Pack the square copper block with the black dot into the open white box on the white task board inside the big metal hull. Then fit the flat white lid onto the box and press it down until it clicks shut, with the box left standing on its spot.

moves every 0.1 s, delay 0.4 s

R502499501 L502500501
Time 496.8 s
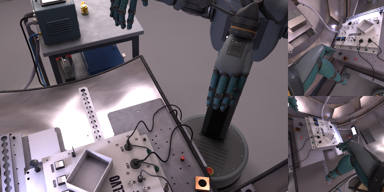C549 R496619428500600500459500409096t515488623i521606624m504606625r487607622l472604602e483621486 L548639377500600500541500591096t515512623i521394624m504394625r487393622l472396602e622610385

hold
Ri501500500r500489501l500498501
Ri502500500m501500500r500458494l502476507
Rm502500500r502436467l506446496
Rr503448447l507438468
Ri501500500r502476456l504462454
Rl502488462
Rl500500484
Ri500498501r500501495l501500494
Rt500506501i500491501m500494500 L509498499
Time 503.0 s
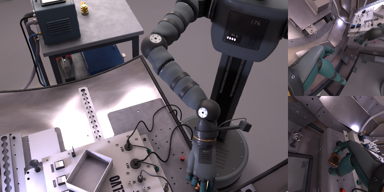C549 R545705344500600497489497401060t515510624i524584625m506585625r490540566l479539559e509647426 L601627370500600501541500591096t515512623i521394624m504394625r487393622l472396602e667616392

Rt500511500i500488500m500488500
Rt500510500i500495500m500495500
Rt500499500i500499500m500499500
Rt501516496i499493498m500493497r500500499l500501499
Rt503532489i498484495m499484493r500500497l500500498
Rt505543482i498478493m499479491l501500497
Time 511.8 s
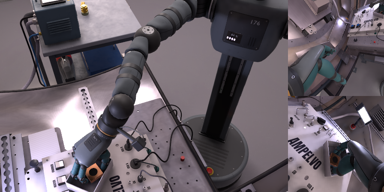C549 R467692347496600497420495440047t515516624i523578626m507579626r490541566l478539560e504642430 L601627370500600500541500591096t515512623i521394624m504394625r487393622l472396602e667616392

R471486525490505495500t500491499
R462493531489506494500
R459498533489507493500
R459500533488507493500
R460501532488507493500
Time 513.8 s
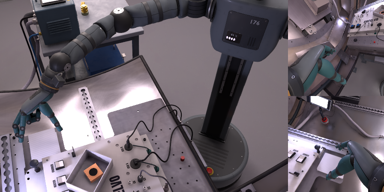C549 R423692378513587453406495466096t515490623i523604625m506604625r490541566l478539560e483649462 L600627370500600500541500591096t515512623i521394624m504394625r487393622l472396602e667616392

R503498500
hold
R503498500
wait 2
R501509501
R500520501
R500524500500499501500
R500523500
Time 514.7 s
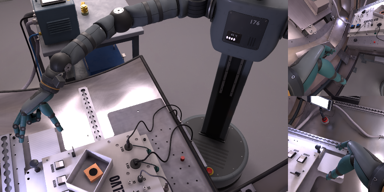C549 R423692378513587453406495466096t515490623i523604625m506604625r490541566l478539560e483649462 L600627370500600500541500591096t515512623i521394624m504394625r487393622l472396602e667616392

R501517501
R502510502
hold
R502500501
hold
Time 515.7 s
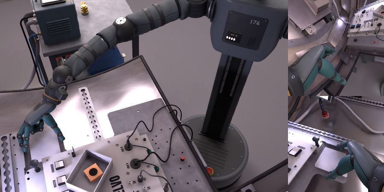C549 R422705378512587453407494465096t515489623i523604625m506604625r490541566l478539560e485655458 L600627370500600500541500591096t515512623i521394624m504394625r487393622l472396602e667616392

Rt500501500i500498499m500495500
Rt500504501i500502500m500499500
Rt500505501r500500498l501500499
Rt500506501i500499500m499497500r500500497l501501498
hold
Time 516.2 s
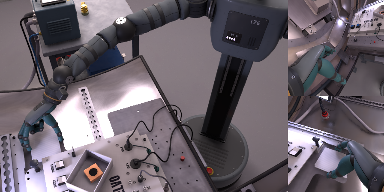C549 R422704378512587453407494465085t515494624i523592625m507596625r490541566l478539560e485655458 L601627370500600500541500591096t515512623i521394624m504394625r487393622l472396602e667616392

Rt500506501r500500498l500501498
R502499503500503500500
R503499506500507500500
R505499509500511499500
R506500511500514499500
R507500512499516500500
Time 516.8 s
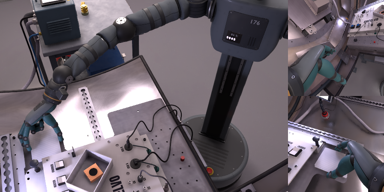C549 R422704378511587453406494466084t515495624i523592625m507596625r490541563l479540557e485654459 L601627370500600500541500591096t515512623i521394624m504394625r487393622l472396602e667616392

R507500512499517500500
R506500511500517499500
R505500511500517499500
R506500511500516500500
R506500511500515500500
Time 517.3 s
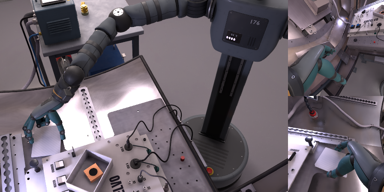C549 R424704383500587451401494489083t515497624i523592625m506596625r490541563l479540557e482651466 L600627370500600500541500591096t515512623i521394624m504394625r487393622l472396602e667616392

R505500509500513499500
R504500507500511499500
R503499505500508500500t499503500m500497500
R503499504500505500500
R502500503500503500500
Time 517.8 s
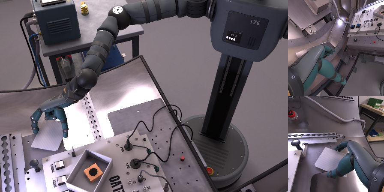C549 R426704388486587453402494519083t515497624i523592625m506596625r490541563l479540557e481651469 L600627370500600500541500591096t515512623i521394624m504394625r487393622l472396602e667616392

hold
hold
hold
hold
Rt499502500m500498500
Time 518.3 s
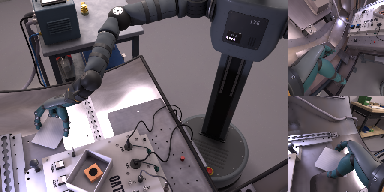C549 R426704390481587455405494530083t515497624i523592625m507596625r490541563l479540557e481651468 L600627370500600500541500591096t515512623i521394624m504394625r487393622l472396602e667616392

Rt500501500m500499500
Rt500499500m500501500
Rt500499500i500502500m500501500
Rt500498500i500503500m500502500
Rt500497500i500504500m500503500
Rt500495500i500507500m500506500r500500501
Ri500507500m500504500r500500502l500500501
Ri500505500l500500502
Rm499500500r500500502
Rt500501500
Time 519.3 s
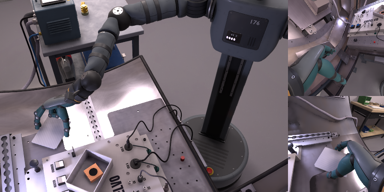C549 R426705391481587455405494530090t515493624i523596625m507599625r490541563l479540557e481651468 L600627370500600500541500591096t515512623i521394624m504394625r487393622l472396602e667616392

R501500500499500497500l500499501
R500502500498500495500
R500504501498500494500
R501504501498500495500
R501501501499500497500
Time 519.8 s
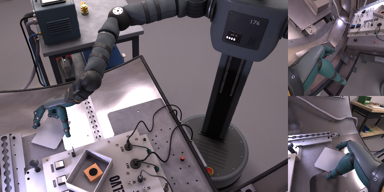C549 R426705390482587455405496530096t515491624i524603625m506603625r490540565l478540559e481651468 L600627370500600500541500591096t515512623i521394624m504394625r487393622l472396602e667616392

hold
hold
hold
hold
hold
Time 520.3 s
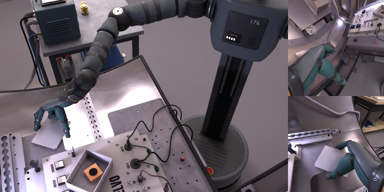C549 R426706390489587452405504530096t515491624i524603625m506603625r490540566l478539559e481651468 L600627370500600500541500591096t515512623i521394624m504394625r487393622l472396602e667616392

R501500501
hold
R501500501
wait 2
Rt500505500i500497500m500496500
Rt500511500i500491500m500491500
Rt500512500i500488500m500488500
Rt500504500i500496500m500494500
Rt500500501i500501501m500495501
Rt500508501i500495501m500500501
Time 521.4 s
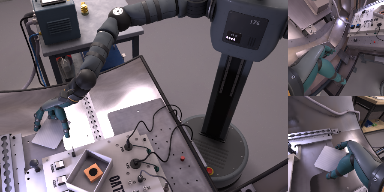C549 R426707390489587452405504530092t515494624i523600626m506600625r490540566l478539559e482651468 L600627370500600500541500591096t515512623i521394624m504394625r487393622l472396602e667616392

Rt500513501i500493501m500498500r500500497l501500497
hold
Rt501511501i499493501r500500497
Rr500500497l501501498
Rl500501498
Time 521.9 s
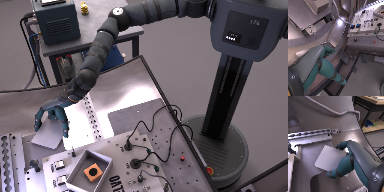C549 R426707390489587452405504530082t515499624i524598625m506593626r490540565l478539559e482651468 L600627370500600500541500591096t515512623i521394624m504394625r487393622l472396602e667616392

R501498501
R501493501t501510501r500500497l500500498
R501487498
R500484489500501500500
R498484481500502500500r500501499l500501499
R498487480500502500500
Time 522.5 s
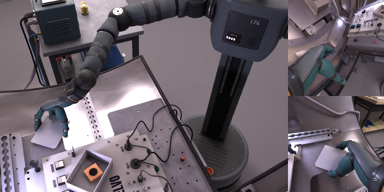C549 R426707390489587452405504530081t515499624i524599625m506593625r490540561l479540555e482651468 L600627370500600500541500591096t515512623i521394624m504394625r487393622l472396602e667616392

R499490485500502500500
R501494493r499501499
hold
R501499502
hold
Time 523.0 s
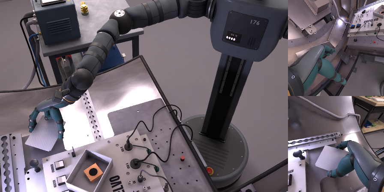C549 R425699383488587453405504532081t515499624i524599625m506592625r490541558l479541553e484649458 L600627370500600500541500591096t515512623i521394624m504394625r487393622l472396602e667616392

R501498501
R502489500
R503478500
R505466499500501500500
R508459497
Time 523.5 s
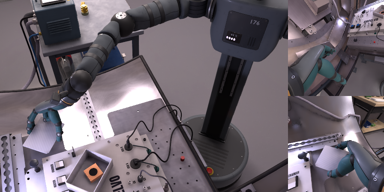C549 R425698382487587453406504533081t515499624i524599625m506592625r490542557l478541553e484649457 L600627370500600500541500591096t515512623i521394624m504394625r487393622l472396602e667616392

R518461490499502501500
R528470483498502501500
R536484477498502500500
R540494474498502500500
R541500473498502501500
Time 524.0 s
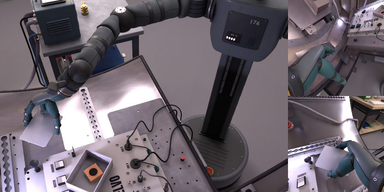C549 R426685380487587453406504534081t515499624i524599625m506592625r490542557l478541553e484644457 L600627370500600500541500591096t515512623i521394624m504394625r487393622l472396602e667616392

R541501474498502501500
R541502475498502500500
R538503476498502500500
R532505479
R526507484
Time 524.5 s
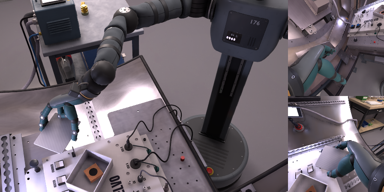C549 R444677368484585450407504538081t515499624i524599625m506592625r490542557l478541553e488640449 L601627370500600500541500591096t515512623i521394624m504394625r487393622l472396602e667616392

R519506489
R513504493
R506502498
hold
Rt502509500r500501500
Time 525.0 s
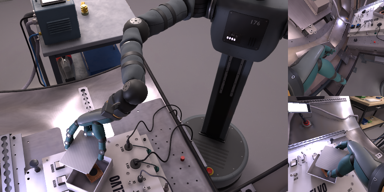C549 R463679355482584449409505540081t515499624i524599625m506592625r490542557l478541553e497641437 L601627370500600500541500591096t515512623i521394624m504394625r487393622l472396602e667616392

hold
R501499501
hold
R501500499500500502500
R500502496501500504500
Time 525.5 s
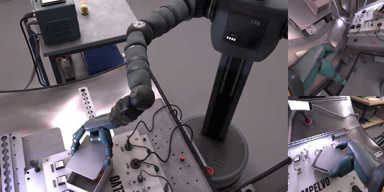C549 R466681352482584449408505540081t515499624i524599625m506592625r490542558l478541553e499642435 L601627370500600500541500591096t515512623i521394624m504394625r487393622l472396602e667616392

R501503492503500506500
R501503489504500508500
R501504489503500508500
R501504492502501507500
R501504495502500505500
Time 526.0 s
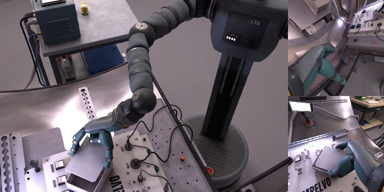C549 R466681351479584450408501540081t516500624i524599625m506592625r490542558l478541553e500642433 L601627370500600500541500591096t515512623i521394624m504394625r487393622l472396602e667616392

R501505499t500509501
R500504502
hold
hold
hold
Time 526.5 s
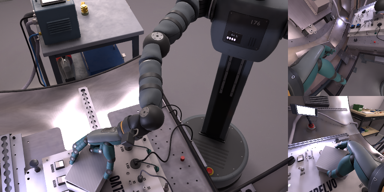C549 R466684345469584455409488540081t516500624i524599625m506592625r490542558l478541553e511644425 L601627370500600501541500591096t515512623i521394624m504394625r487393622l472396602e667616392

hold
hold
R500499504
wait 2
R500500503
hold
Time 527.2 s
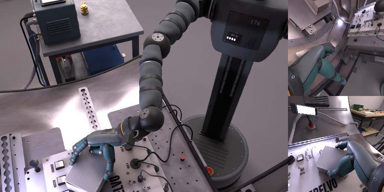C549 R466685345469584455409488540081t515499624i524599625m506592625r490542558l478541553e511645424 L601627370500600500541500591096t515512623i521394624m504394625r487393622l472396602e667616392

hold
Rt500509501i499492501m500504500
hold
Rm501504500
Rm500504500
Rm500504500
Rt501509501m500504500
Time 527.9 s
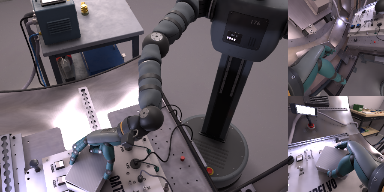C549 R466685346469584455409488540082t515499624i523599625m506595625r490542558l478541553e511645425 L601627370500600501541500591096t515512623i521394624m504394625r487393622l472396602e667616392

hold
hold
hold
R500499502499501499500
R500500502499501497500
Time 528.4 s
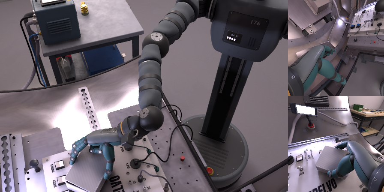C549 R466685346469584455409488540085t514500624i523599625m506600625r490542558l478541553e511645425 L601627370500600501541500591096t515512623i521394624m504394625r487393622l472396602e667616392

R500501502498501495500
R500501503498501494500
R499501504497500494500
R499501503497500494500
R499502503498500495500
R500502503498500496500
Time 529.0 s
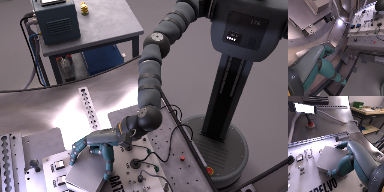C549 R466685345473584454409493541085t514500624i523599625m506600625r490542558l478541553e511645425 L601627370500600501541500591096t515512623i521394624m504394625r487393622l472396602e667616392

R500502503499500497500
R501501502499500498500
R501501502
hold
hold
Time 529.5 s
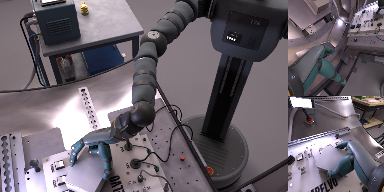C549 R466686346480585450409503542085t514500624i523599625m507601625r490542558l478541553e509645426 L601627370500600500541500591096t515512623i521394624m504394625r487393622l472396602e667616392

hold
Rt499501501i500500501m500504499
Ri500499501
Rt498501501
Ri500502500m500503500
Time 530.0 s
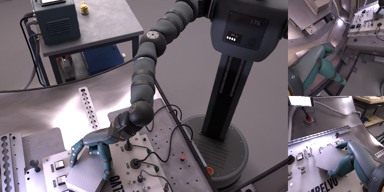C549 R466687345481584450409505542085t514500624i523599625m507601625r490542558l478541553e509645426 L601627370500600500541500591096t515512623i521394624m504394625r487393622l472396602e667616392

Rt498501500i500504499
Ri500504499
Ri500504499m500501500
Rm500501500
hold
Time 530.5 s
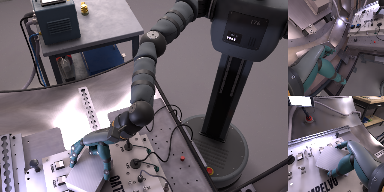C549 R466687345482584450409505541091t512499625i523602625m507606624r490542558l478541553e509645426 L601627370500600501541500591096t515512623i521394624m504394625r487393622l472396602e667616392

Rt501501501i500503499m500501500
Rm500501500
Rt502501501m500501500
R500498503t502496499m500501500
R500494503t502491498m500501500
R500488503t501491498
R501482503t499495499i499500500m499501500
R501479502t498496498i499499500m498501500
